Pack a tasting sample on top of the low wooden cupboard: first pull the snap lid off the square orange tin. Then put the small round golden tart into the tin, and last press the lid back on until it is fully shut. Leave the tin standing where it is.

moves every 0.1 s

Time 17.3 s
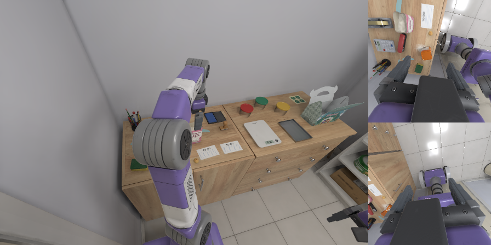C546 R609630265500600500524500403094e562570207 L511621370500600500524500403094e490563298

hold
R497502503501499500500 L499501500500498500500
R493505507502496499500 L497503500500495500500
R484510514504492498500 L495507500500491500500
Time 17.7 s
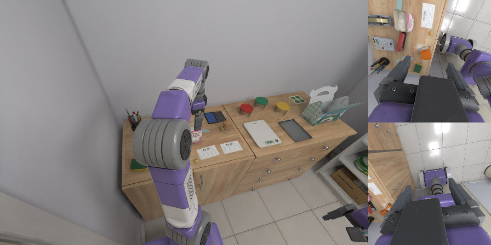C546 R607632268501600502528502404094e562570207 L510622370500600500529500404094e490563298

R475515522507488497500 L493512499500486500500
R470519529509486497500 L491514497500483500500
R467520532510484497500 L491514498500482500500
R465520532510484497500 L492515499500481500500
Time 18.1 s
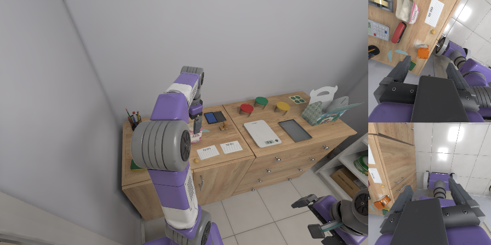C546 R594640280504599516549512414094e559568206 L507628369500600500553500415094e490563297

R465519531510484497500 L493515498500481500500
R466519530509484497500 L493515498500481500500
R468519529509484497500 L492514498500481500500
R467520529510484497500 L491514499500481500500
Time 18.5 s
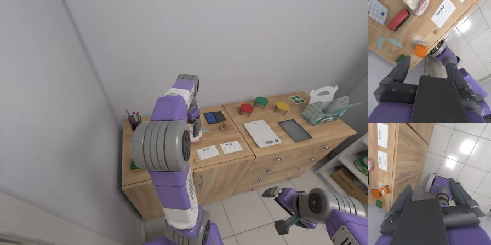C546 R579649294503595530569520430094e557567208 L503635368500600500575500434094e490563296

R465521531510484496500 L491515499500481500500
R465521531510484496500 L491516499500481500500
R466520531510484497500 L491516498500481500500
R466519530510484497500 L491516498500481500500
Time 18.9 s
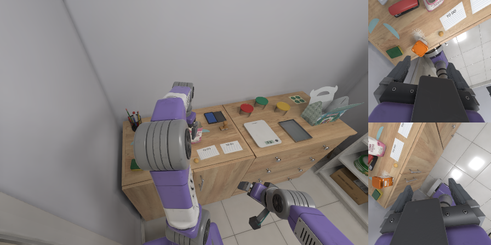C546 R564658307499590544585525453094e557569215 L499642368500600500591500459094e491562296

R467520530510484497500 L491515498500481500500
R466520531510484497500 L491515498500482500500
R465519531509485497500 L492515499500482500500
R465518531509484497500 L491515498500481500500
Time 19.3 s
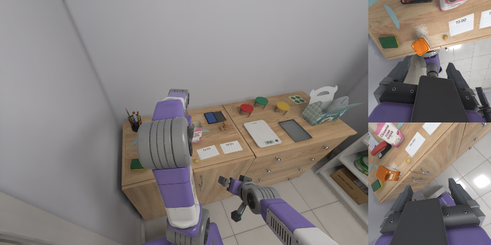C546 R548667321491583555594525478094e558574226 L495649367500600500599500486094e491563297

R466519531510484496500 L491515498500481500500
R467519530510484496500 L491515499500481501500
R466519529510484497500 L490515500500481501500
R464519529510484497500 L490515498500481500500
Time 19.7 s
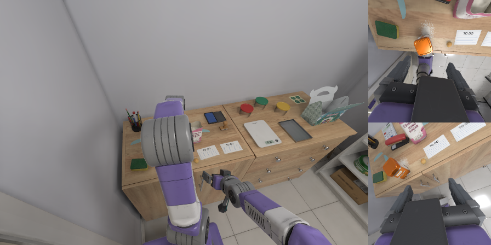C546 R533675334480575563598521506094e557582239 L491655367499600500599501516094e492563299

R464521527510485497500 L491515498500481500500
R462520524510485497500 L492515498500481500500
R460519521510484496500 L492515499500481500500
R459519517510484496500 L492515499501482500500
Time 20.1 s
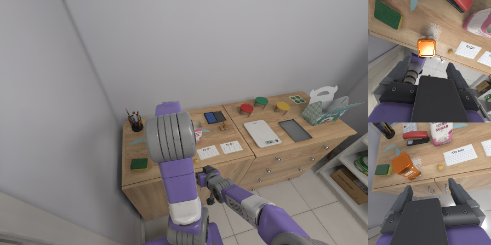C546 R516684345468566568594513532094e554593252 L487662366500600500590500544094e493564302

R458519514509484497500 L492517498500484500500
R459518512509485497500 L494519498500487500500
R462518511509485497500 L496521499500492500500
R470515509507488497500 L497518499500496500500
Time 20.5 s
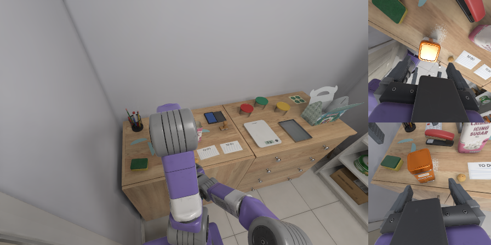C546 R498692350455559567584503554094e550604261 L485671365500600499581500558094e494565307

R481510506505492498500 L499513499
R489504502503495499500 L501507499
hold
hold
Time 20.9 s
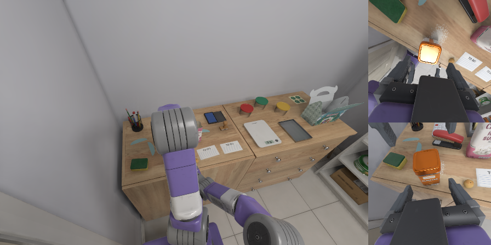C546 R494694351452558566581500559094e549609264 L485673365500600500581500559094e495566309

R499501501 L500501500
R497504504500501500500 L500506499
R493509509 L500512499500501500500
R489515516500501500500 L500518499
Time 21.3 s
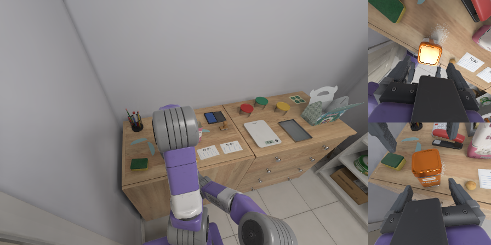C546 R492696354453558567582500558094e547611265 L485677365500600500581500558094e495567311

R486521520 L500523498500501500500
R485521521 L500524498
R487517519501501500467 L500521499
R491511513 L500517500
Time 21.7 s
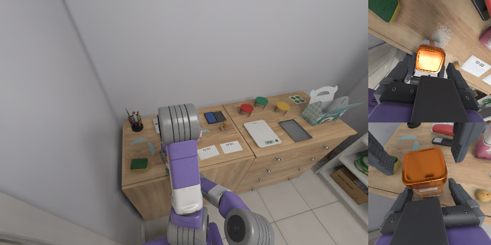C546 R486705362453557567582500557094e542623270 L485687364500600500582500557094e496570317

R494505507500500500500 L499514500
R498502503 L500510500
L501506500
L500503499
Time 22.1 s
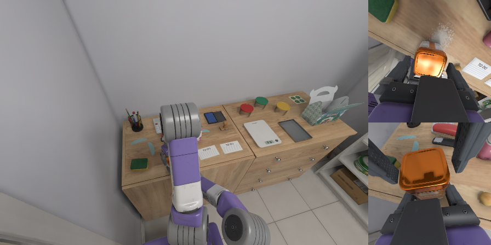C546 R485706364453558567582500557070e541627271 L485691364500600500582500558094e497572321

L500501499
hold
L500500500500500500472
hold
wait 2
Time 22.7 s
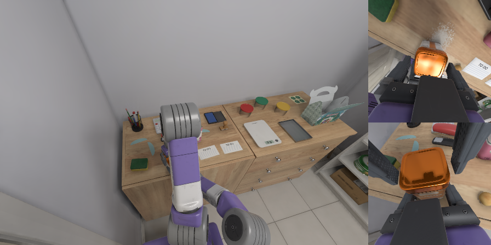C546 R485706364453558567582500557070e541627271 L485691364500600500582500558087e497572321

hold
hold
hold
hold
L500496500
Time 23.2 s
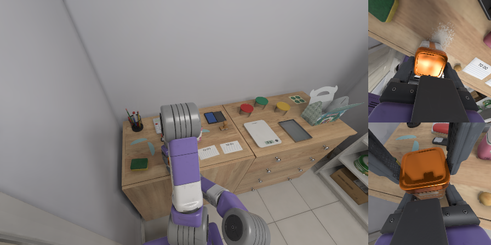C546 R485706364453557567582500557070e541627271 L485691364500600500582500558077e497572321

L500493500
L500489500
L500487501
L500486501
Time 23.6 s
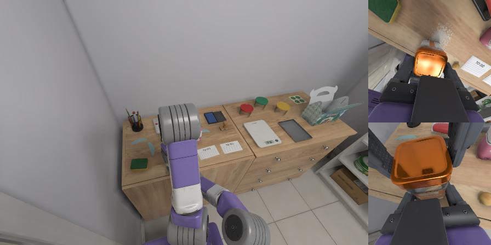C546 R485706364453558567582500557070e541627271 L485686364500600500582500557077e497570318

L500486500
L500488500
R500500500500500500524 L500491500
L500495500
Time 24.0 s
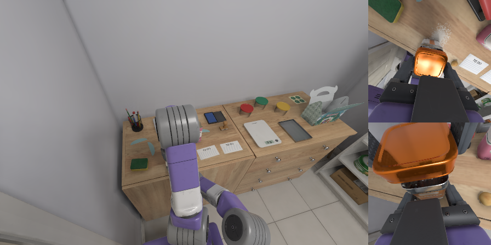C546 R485706364453558567582500557070e541627271 L485681364500600500582500558077e496568314

hold
hold
hold
hold
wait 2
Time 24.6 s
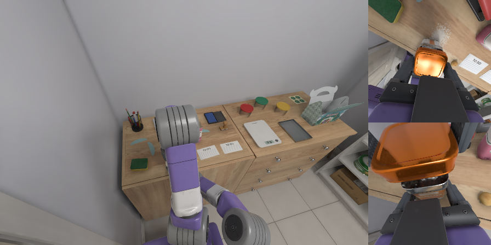C546 R485706364453558567582500557082e541627271 L485681364500600500582500558077e496568314

hold
hold
hold
hold
R501498498 L497497507
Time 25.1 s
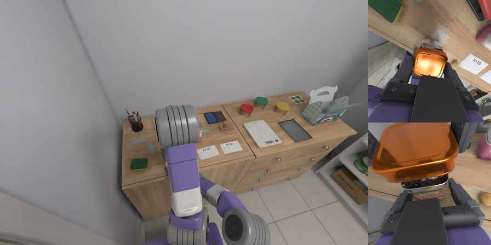C546 R485706363453558567582500557094e541627271 L485681365500600500582500557077e496568314

R503495495 L492493516
R507492490 L487489527
R512489485 L483487535
R516486479e508471490 L482496533501501500500
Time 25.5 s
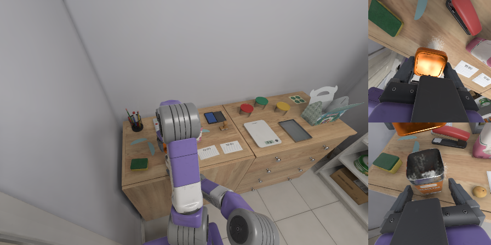C546 R489701358454557567582500557094e542620269 L479676377500600500582500557077e497571319

R519487475e510470488 L482509526
R521495475e513479489 L483526514
R524504478e516490491 L484541504
R524511481 L485549499e492524525
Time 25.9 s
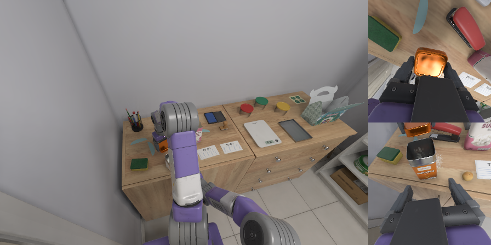C546 R499700348454557567582500557094e548610265 L471690382500600500582500557077e496580331

R522513484 L486549498e490525524
R517510488 L490543499e491524521
R510507493 L495537501
R504503497 L498527501
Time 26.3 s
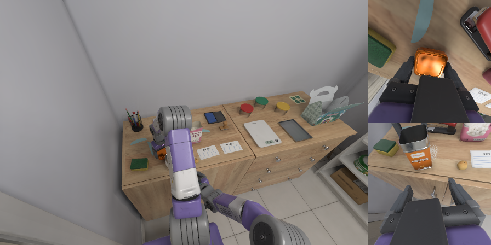C546 R505704343453557567582500557094e553611263 L468708382500600500582500557077e492590340

L499518501
L500509501
L501504500500500500517
L500501500
L500501500
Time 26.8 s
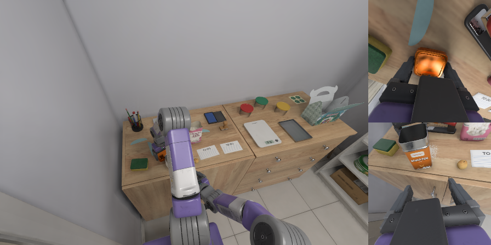C546 R505704343453558567582500557094e553611263 L468712383500600500582500557077e492594343

hold
hold
hold
hold
hold
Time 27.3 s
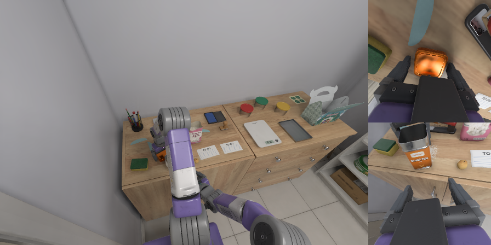C546 R505704343453558567582500557094e553611263 L468712382500600500582500557094e492594343

L501494500
L503487500
L509476503
L517467505
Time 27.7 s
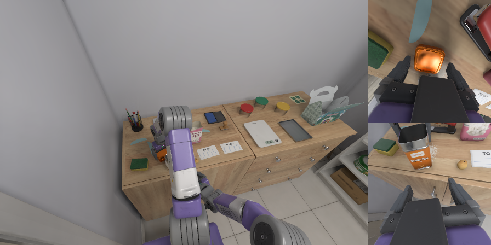C546 R505704343453558567582500557094e553611263 L470706383500600500582500557094e494590340

L526460508
L532458509
L537463506
L542469500499499500500
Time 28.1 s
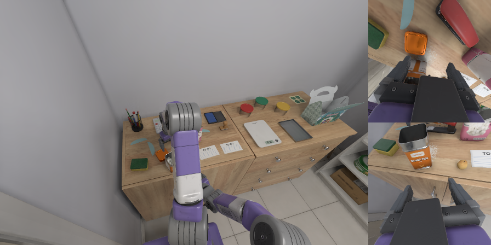C546 R505704343453558567582500557094e553611263 L483689386500600501582500557094e500580332

L548477495
L552483492
L550492488
L544501484500499500500
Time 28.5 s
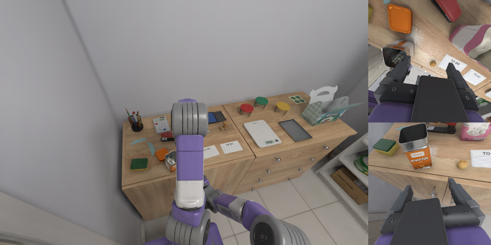C546 R505704343453558567582500557094e553611263 L505681382500600500582500557094e504574325

L537513480
L530523479500500500460
L521528482500500500460
L514526488500500499460
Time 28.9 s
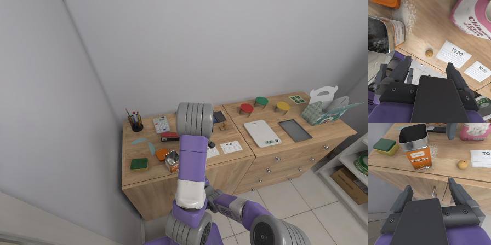C546 R505704343453558567582500557094e553611263 L518690374499600500581501558084e508575325

L507519494500500499466
L501512498
L499506500
hold
